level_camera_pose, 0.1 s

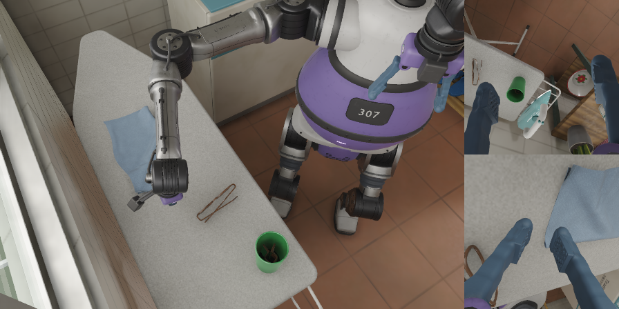R -167 866 431, -20 92 32, -33 -38 86, 22. L 312 534 451, 0 100 0, 97 0 -25, 100. Camera 1829, 0 85 52, 100 0 0
R458716358480592532467462586022 L578634363500600500597500475100

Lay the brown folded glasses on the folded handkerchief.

R469716355482595526453469583022
